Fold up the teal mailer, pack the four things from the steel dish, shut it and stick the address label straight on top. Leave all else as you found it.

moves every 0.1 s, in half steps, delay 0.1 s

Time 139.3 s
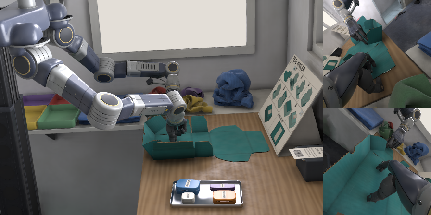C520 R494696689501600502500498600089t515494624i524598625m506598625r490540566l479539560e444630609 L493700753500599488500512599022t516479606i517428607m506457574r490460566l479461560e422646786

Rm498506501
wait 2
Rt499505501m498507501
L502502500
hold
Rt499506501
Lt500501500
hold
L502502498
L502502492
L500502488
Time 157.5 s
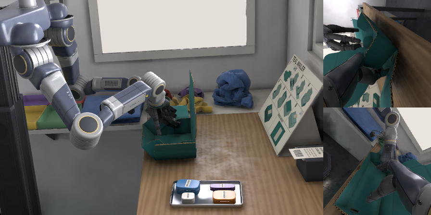C520 R479676683515599504497496600095t515491624i524601626m506602625r490540566l479539559e428643602 L499689718578563502498500600000t513460624i523449624m505449624r490457556l478458551e392662777

R408516494512496476500e378554485 L496514502500500504500
R424528496512496480500e380546499
R444538498510496486500
R474546500508496494500
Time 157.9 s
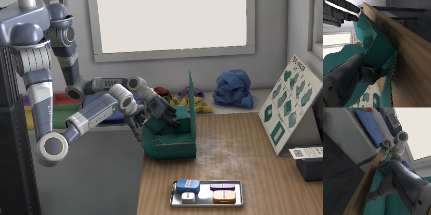C520 R461680682531594513494488599095t515491624i524601626m506602625r490540566l479539559e401655598 L499689718578563502498500600000t513460624i523449624m505449624r490457556l478458551e392663777

R498548500506498500500
R516534500
R526514500
R528502502
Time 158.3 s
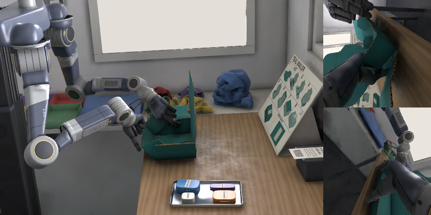C520 R462688682533593517492485599095t515491624i524601626m506602625r490540566l479539559e392657599 L499689718578563502498500600000t513460624i523449624m505449624r490457556l478458551e392662777

R528500502500500500500
R528500502
R528500500 Lt510461476
R528498500
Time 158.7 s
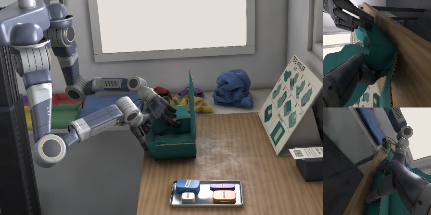C520 R468688683532593517492485598095t515491624i524601626m507602625r490540566l479539559e398657601 L499689718578563502498500600000t513460624i523449624m505449624r490457556l478458551e392663777

R526498500 L496514502500500502500
R516500500 L494516502502500490500
R506500502m499500501 L492518502502502476500
Rm498500501 L494518500502502470500
